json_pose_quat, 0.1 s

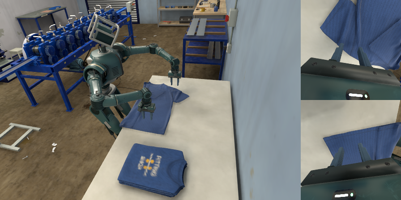R 449 -312 920, -2 0 -100, -100 0 2, 45. L 557 180 916, 0 0 -100, -100 0 0, 44. Base. Camera 812 -1296 1817, -26 77 -58, 96 27 -7
{"right": {"position": [0.449, -0.312, 0.920], "rotation": [0.008, 0.706, -0.708, -0.010], "gripper": 0.045}, "left": {"position": [0.557, 0.180, 0.916], "rotation": [0.002, 0.706, -0.708, -0.001], "gripper": 0.044}, "base": [0.000, 0.000, 0.000]}

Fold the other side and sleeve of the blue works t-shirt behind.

{"right": {"position": [0.463, -0.312, 0.914], "rotation": [0.006, 0.706, -0.708, -0.006]}, "left": {"position": [0.574, 0.172, 0.911], "rotation": [0.000, 0.706, -0.708, 0.003]}}
